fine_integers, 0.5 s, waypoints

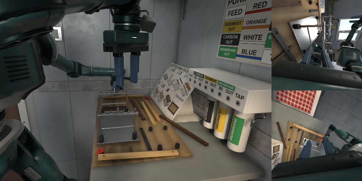R 421 -110 326, 1 0 -100, -78 -63 -1, 38. L 378 394 129, -17 -93 -34, -30 -28 91, 31. Base. Camera 398 -526 432, 11 95 -31, 99 -10 3
42111,-11042,32613,-28313,13476,-91,3805,37801,39385,12947,18737,-4072,462,3139,0,0,0

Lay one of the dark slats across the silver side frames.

42094,-11052,32596,-28303,13486,-62,3805,44116,42930,10932,21557,-9843,365,3139,-17,11,1
